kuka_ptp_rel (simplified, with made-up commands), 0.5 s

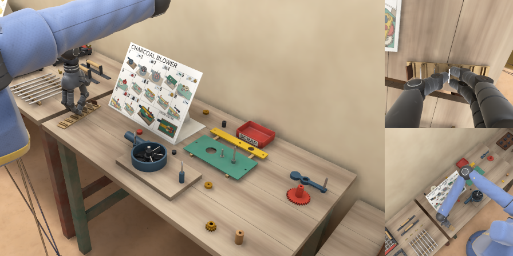R joints 94 -10 -112 106 -67 -3 5, 485 262 42, 0 0 -100, -94 -33 0, 0, tips 0 -11 177, 15 11 178, -15 11 178. Torso joints 761. Base. Camera -59 -1086 889, 55 62 -56, 76 -65 4

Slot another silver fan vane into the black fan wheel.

PTP_REL {A1 2.28, A2 0.49, A3 1.59, A4 1.53, A5 -0.65, A6 1.90, A7 1.08}
SET_middle({middle_x 0.0, middle_y -1.4, middle_z -0.3})
SET_torso({t1 -1.5})
